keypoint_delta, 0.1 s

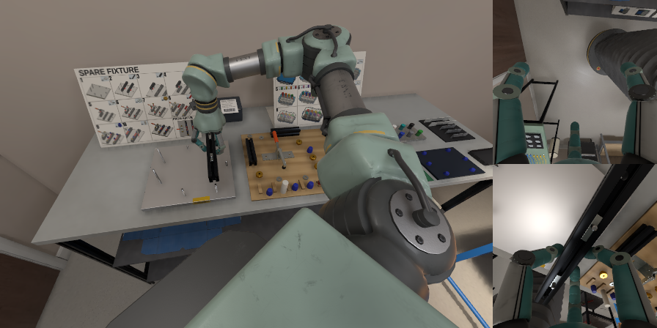R -110 437 457, -1 100 0, 98 2 18, 33, tips 0 -28 147, 17 12 145, -21 12 144. L -436 230 -96, 0 100 0, 73 0 68, 142, tips 0 82 147, 71 -41 147, -71 -41 147. Base. Head -43 49. Camera 553, 0 75 66, 100 0 0

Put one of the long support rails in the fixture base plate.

R445504488512499503482499496t500518492i500486497m498490499 L500500500499500499499500499 B500500500
